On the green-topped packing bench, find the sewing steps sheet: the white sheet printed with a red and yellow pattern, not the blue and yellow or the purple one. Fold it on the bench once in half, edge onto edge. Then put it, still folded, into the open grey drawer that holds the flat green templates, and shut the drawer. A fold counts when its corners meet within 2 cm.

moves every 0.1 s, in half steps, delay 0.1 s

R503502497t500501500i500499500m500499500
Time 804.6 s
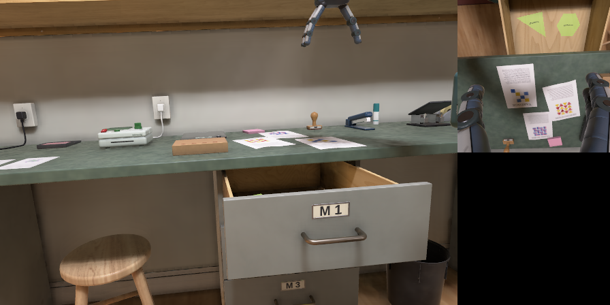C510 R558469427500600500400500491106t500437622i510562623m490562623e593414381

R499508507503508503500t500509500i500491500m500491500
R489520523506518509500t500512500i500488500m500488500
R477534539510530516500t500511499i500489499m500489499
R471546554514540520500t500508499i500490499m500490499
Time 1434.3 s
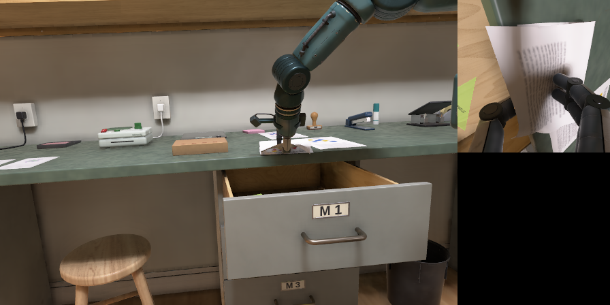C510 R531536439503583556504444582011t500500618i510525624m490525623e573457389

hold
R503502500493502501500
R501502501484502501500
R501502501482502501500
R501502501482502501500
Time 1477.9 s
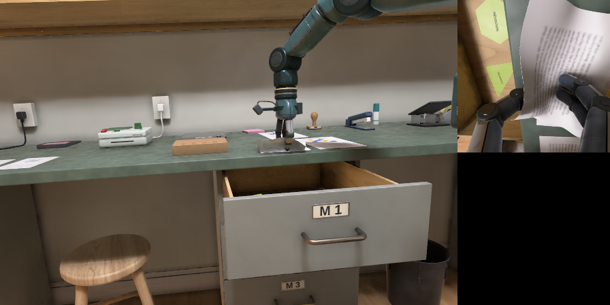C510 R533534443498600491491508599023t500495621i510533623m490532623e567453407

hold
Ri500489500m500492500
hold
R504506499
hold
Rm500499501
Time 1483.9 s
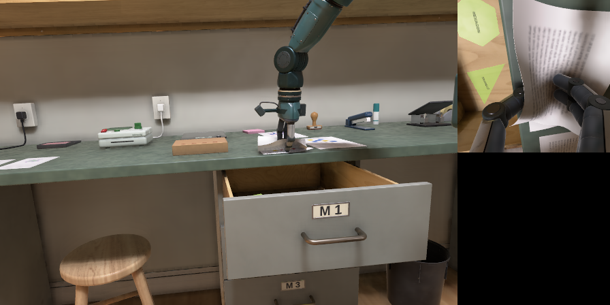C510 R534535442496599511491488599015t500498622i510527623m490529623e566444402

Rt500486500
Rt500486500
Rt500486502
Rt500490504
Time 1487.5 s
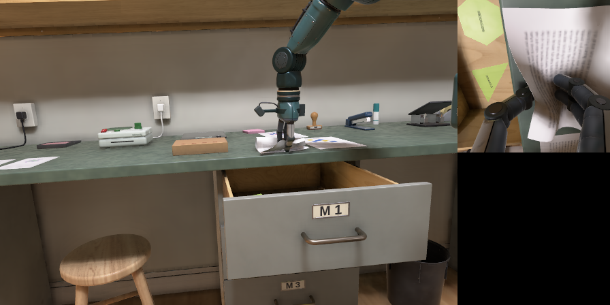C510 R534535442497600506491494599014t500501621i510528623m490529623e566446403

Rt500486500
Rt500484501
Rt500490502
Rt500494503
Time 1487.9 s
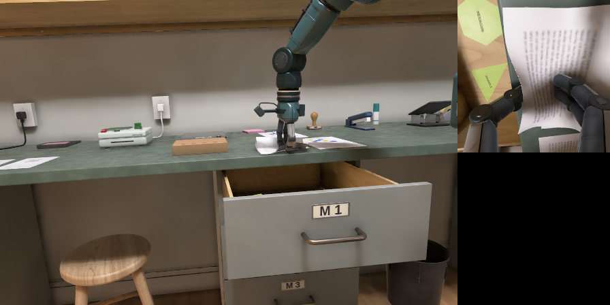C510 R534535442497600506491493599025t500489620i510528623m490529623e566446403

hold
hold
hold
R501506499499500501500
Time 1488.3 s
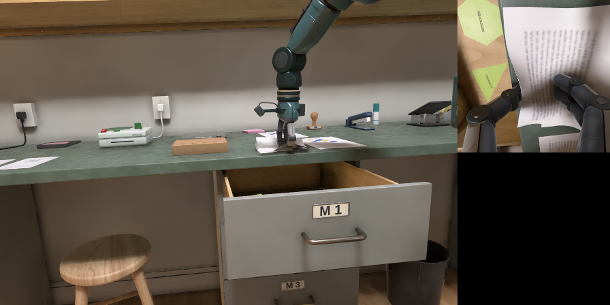C510 R534535442497600506491494599027t500487621i510528623m490529623e566446403

R503504500489500500500
R501502501480500497500
R501500501480500497500
R503500500484500499500
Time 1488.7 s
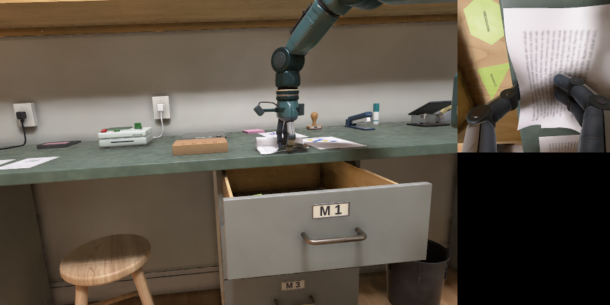C510 R534535443498600498491501600030t500484622i510527623m490529622e567450405

R501502499490500499500
R503504497t500499500
R503504497499500501500
R503504497
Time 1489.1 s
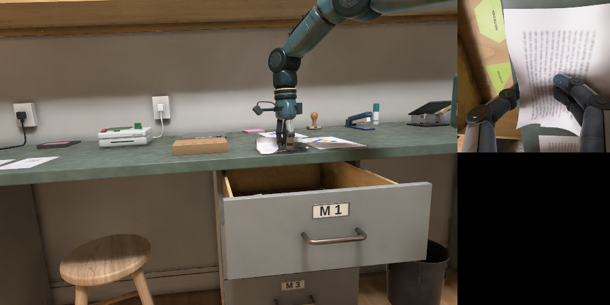C510 R534534443499600491491509599031t500483622i510527623m490529622e567454407

hold
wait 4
Rt500480500
Rt500477500
Rt500478500
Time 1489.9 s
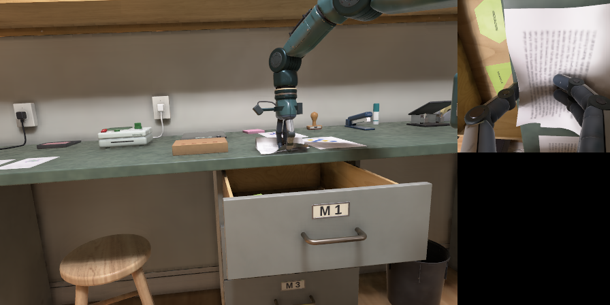C510 R534534443499600491491509599035t500479623i510527623m490529622e567453407

Rt500489499
hold
hold
hold
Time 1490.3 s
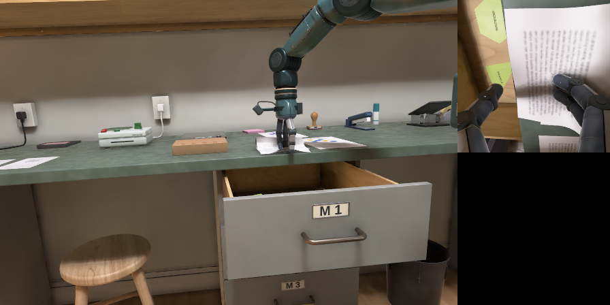C510 R534534443499600491491509599056t500458622i510527623m490529622e567453407

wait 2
R503500497506502500500
R503494497513504501500
R503490497517504503500
R503490497517502503500
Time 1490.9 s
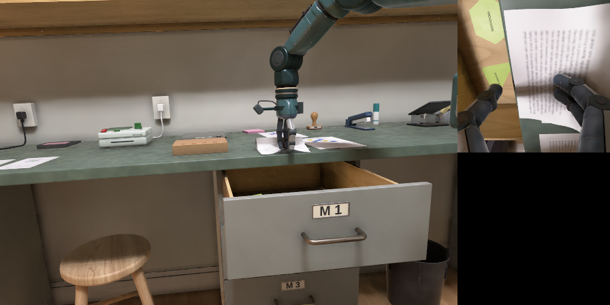C510 R534534443498600498493502600056t500458622i510527623m490529623e567450406

R501492496514500503500
R501494499510500501500
R501496499506500500500
hold
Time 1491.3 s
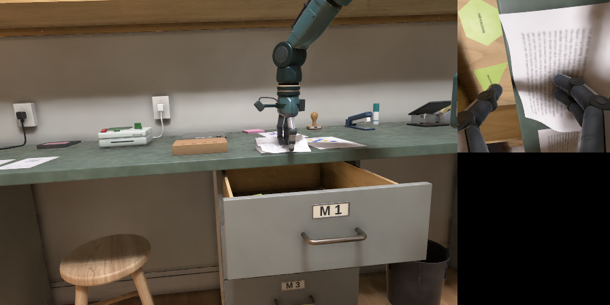C510 R534532443497600507493493600056t500458622i510527623m490529623e567444403

hold
hold
hold
Rm500499500
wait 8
R503506503494500500500
R503512506490500499500
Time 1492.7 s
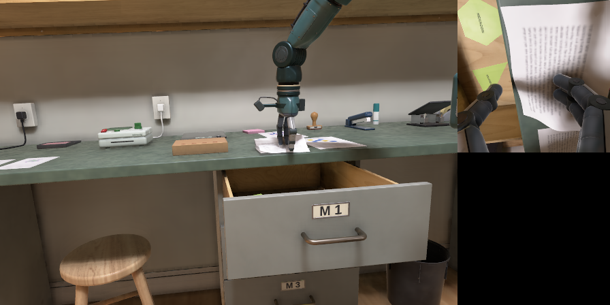C510 R534532443497600507493492599056t500458622i510527623m490528623e567444402

R501516504
R501514499497500500500
R500510497
R501508499
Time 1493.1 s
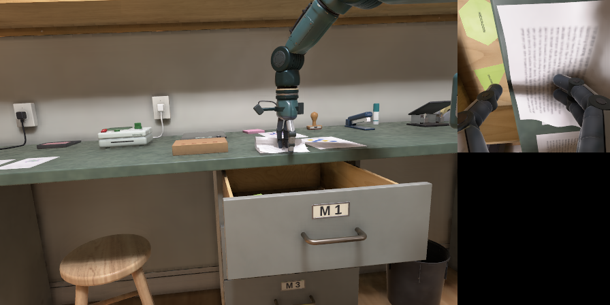C510 R534534444498600502493498600056t500458622i510527623m490528623e567448405

R501506499
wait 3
Rm500500501
hold
hold
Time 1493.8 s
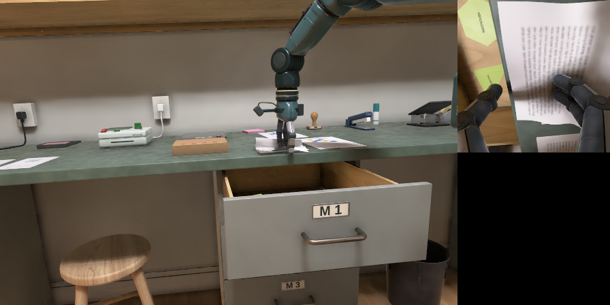C510 R534535444498600503493497600056t500458622i510527623m490528622e567449405

hold
R503506492501498501500
R504506484504498501500
R504508476508498500500
R504510473513498501500
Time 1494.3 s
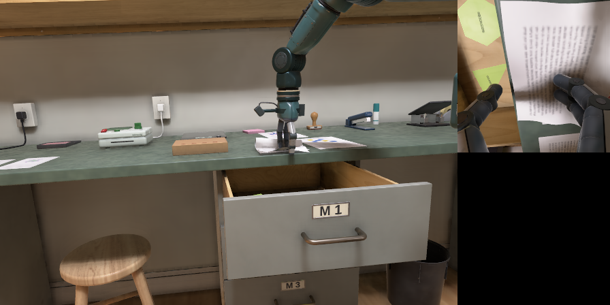C510 R534535442497600507492493599057t500458622i510528623m490529623e566446403

R506512472518500501500
R507514470524500502500
R506514472527500502500
R504514476528502503500
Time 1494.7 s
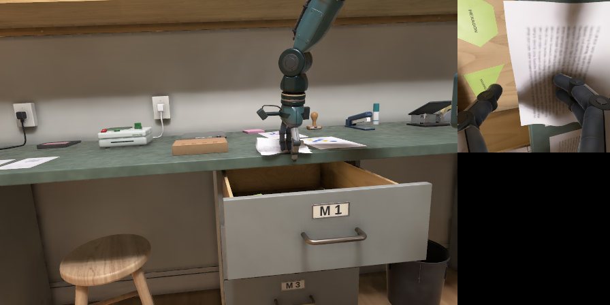C510 R535537437496597523492477597058t500458622i510528623m490531623e565441398

R503512483525502503500
R503512486521500502500
R504512484523500500500
R506514486527500502500e483502483
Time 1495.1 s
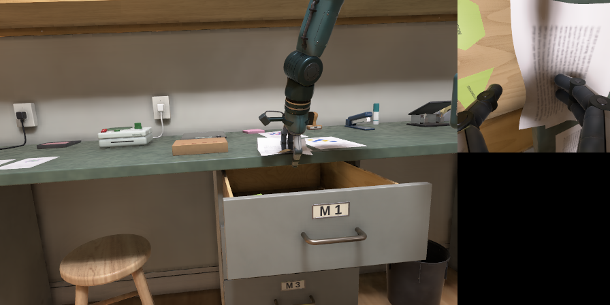C510 R535538435495591541493459591058t500458622i510529623m490531623e560438392

R503514492528500503500
R501512496523500506500
R501508496516500504500
R501506496
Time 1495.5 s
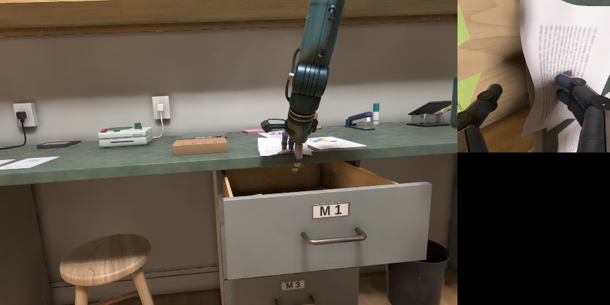C510 R535540434493582557495443582058t500458622i510529623m490531623e556441389

R503504497503500500500
hold
R503504497
Rt500511500
Rt500523501
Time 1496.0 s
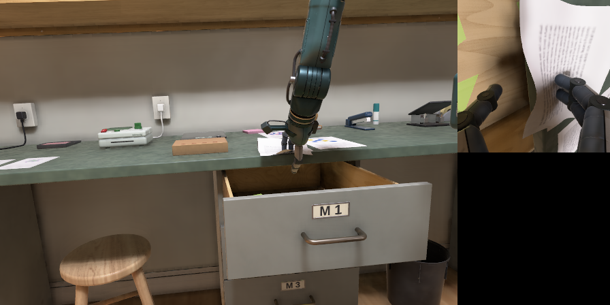C510 R534540434493580559495440580058t500458622i510529623m490530623e555442389

Rt500520502
Rt500519500
Rt500516499
hold
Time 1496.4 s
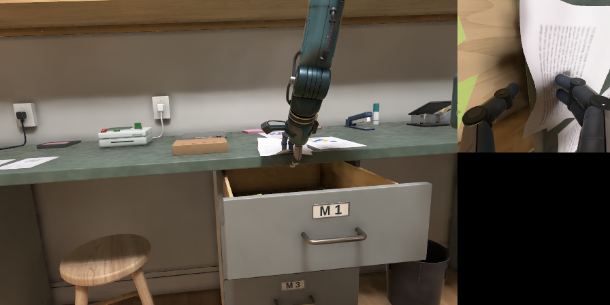C510 R534540434493580559495440580034t500481624i510529623m490530623e555442389

hold
hold
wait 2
Rt500489500
Rt500483500
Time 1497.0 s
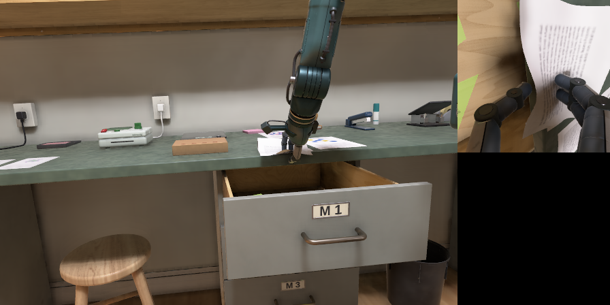C510 R534540434493580559495440580025t500491622i510529623m490530623e555442389

Rt500482500
Rt500485500
hold
hold
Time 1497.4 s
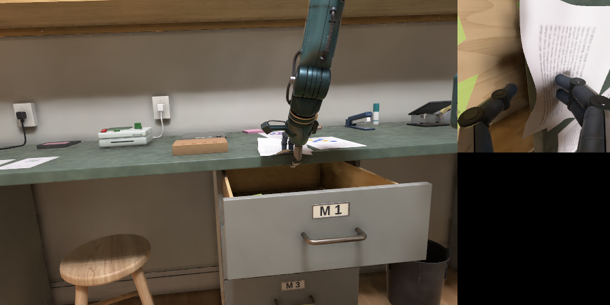C510 R534540434493580559495440580043t500473623i510529623m490530623e555442389

hold
hold
hold
R501494496500504500500
R500484497500506500500
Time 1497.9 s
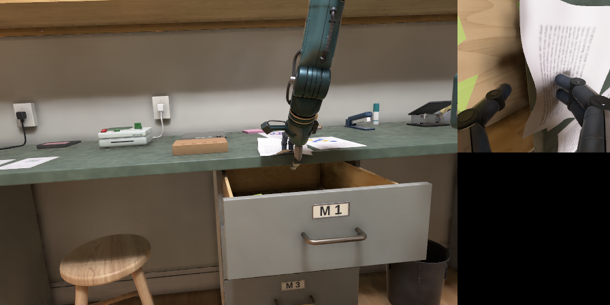C510 R534540434493580559495440580047t500468623i510529623m490530623e555442389

R499480499
R501480501499502501500
R501486507
R500494514
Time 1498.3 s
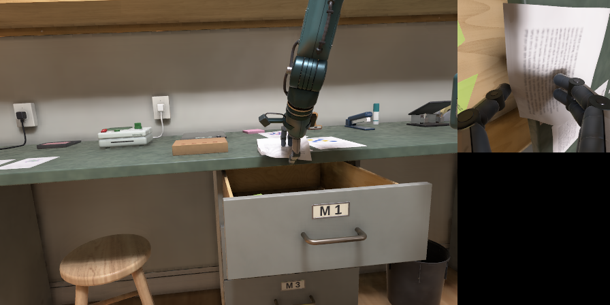C510 R534535435494581559498441581046t500468623i510528623m490528623e556438387

R500506514
R503516508
R503522503
R500522500
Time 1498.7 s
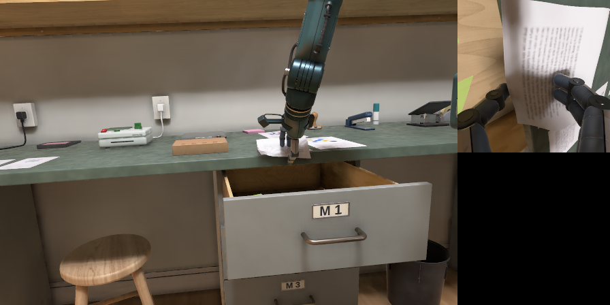C510 R533537438495581559498441581046t500468623i510528623m490528623e556440389

R501518499
R504514499
R504508499500500500500
hold
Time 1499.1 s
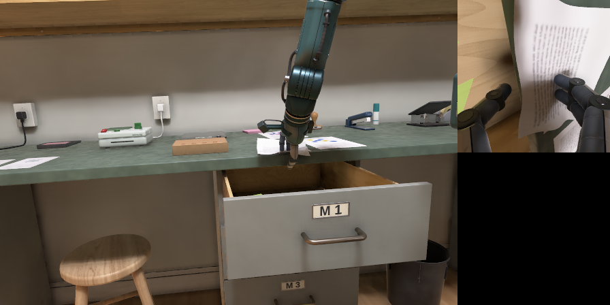C510 R533540438495580559498441580047t500468623i510529623m490530623e555443390

R503506500
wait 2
R503506497
R504506493
R503506489
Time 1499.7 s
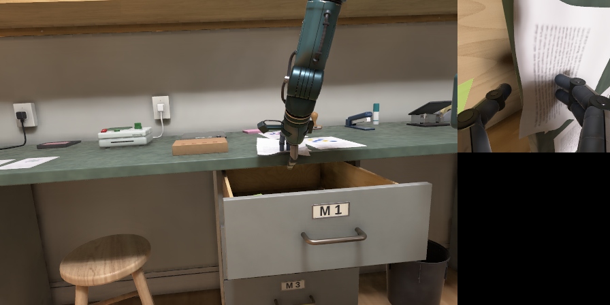C510 R533540437495580559498440580048t500468623i510529623m490531623e555443390

R504504487
R503504486
R504504487
R504504487
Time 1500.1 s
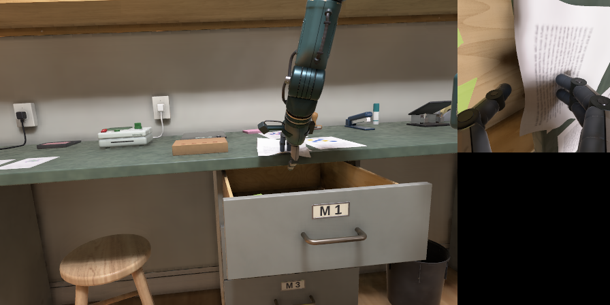C510 R533540435495580559497440580049t500468623i510530623m490532623e554442389

R504504490
hold
hold
hold
Rt500517500
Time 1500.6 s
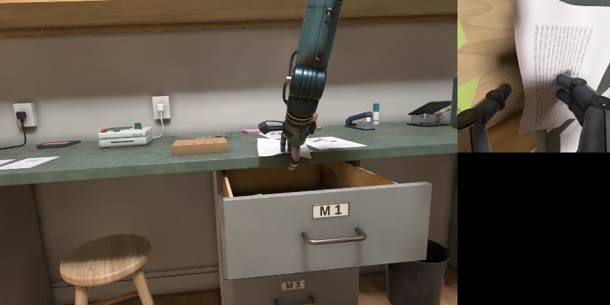C510 R533540434495580559497441580049t500468623i510530623m490532623e554442388

Rt500518500
Rt500519500
Rt500512499
hold
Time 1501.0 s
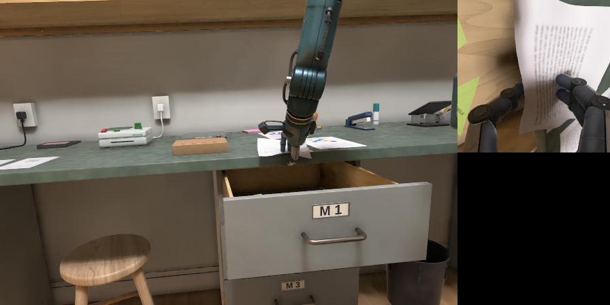C510 R533540434495580559497441580031t500486623i510530623m490532623e554442388

hold
hold
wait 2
R503504497493500499500
R503500497486500497500
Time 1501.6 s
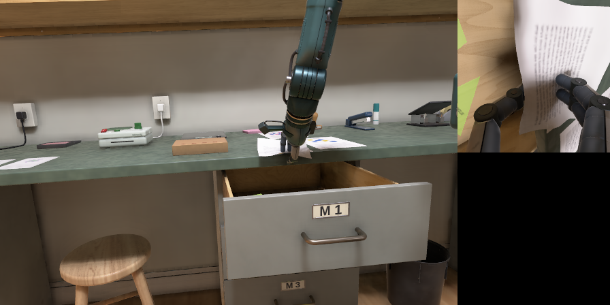C510 R533540434495581558497442581026t500491622i510530623m490532623e554442388

R506498497479500498500
R504498499475500500500
R506498500473500498500
R503498500473498498500
